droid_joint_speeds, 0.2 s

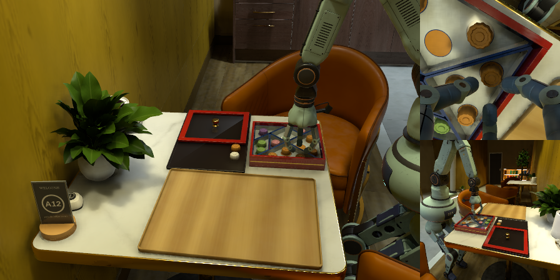R joints -2 18 135 -1 16 -95, 309 14 813, 0 0 -100, -14 99 0, 31, tips 0 -23 147, 21 12 147, -20 11 147. Torso joints 230. Base. Camera 216 1231 1538, 26 -82 -50, -96 -29 -2

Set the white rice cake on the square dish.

[-0.03, 0.08, -0.42, -0.01, 0.32, 0.52, 0.78, 0.000, 0.000, 0.000, 0.000, 0.000, 0.000, 0.000, 0.000, 0.000, 0.000, 0.000, 0.000, 0.00]
